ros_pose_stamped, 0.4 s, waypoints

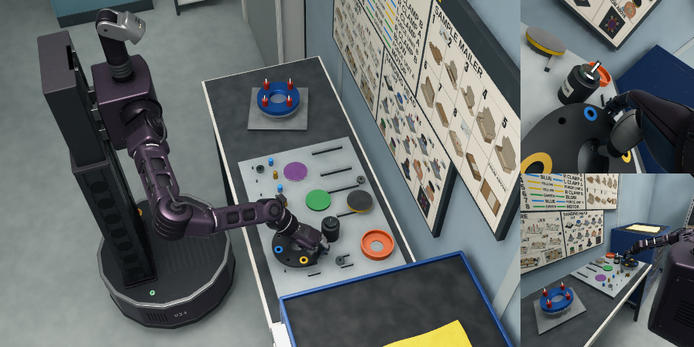R 435 -512 52, 11 -7 -99, 83 -54 13, 44, tips 13 11 104, 21 67 105, 6 67 105, -8 34 48, -18 34 43. Base. Camera 129 -1400 1577, 12 61 -78, 96 -28 -7
pose: {position: {x: 0.4346, y: -0.5117, z: 0.0523}, orientation: {x: 0.877, y: 0.476, z: 0.032, w: 0.058}}
gripper: {position: 0.0438}
thumb: {thumb_x: 0.0129, thumb_y: 0.0108, thumb_z: 0.1044}
index: {index_x: 0.0207, index_y: 0.0673, index_z: 0.1053}
middle: {middle_x: 0.0058, middle_y: 0.0672, middle_z: 0.1051}
ring: {ring_x: -0.0081, ring_y: 0.0341, ring_z: 0.0478}
little: {little_x: -0.0180, little_y: 0.0338, little_z: 0.0434}
base: {forward: 0.0000, left: 0.0000, turn_left: 0.000}

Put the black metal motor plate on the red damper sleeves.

pose: {position: {x: 0.4221, y: -0.5047, z: 0.1015}, orientation: {x: 0.876, y: 0.478, z: 0.036, w: 0.055}}
gripper: {position: 0.0290}
thumb: {thumb_x: 0.0170, thumb_y: 0.0408, thumb_z: 0.0964}
index: {index_x: 0.0187, index_y: 0.0503, index_z: 0.1023}
middle: {middle_x: 0.0052, middle_y: 0.0513, middle_z: 0.1010}
ring: {ring_x: -0.0082, ring_y: 0.0342, ring_z: 0.0475}
little: {little_x: -0.0180, little_y: 0.0348, little_z: 0.0424}
base: {forward: -0.0002, left: -0.0001, turn_left: 0.000}
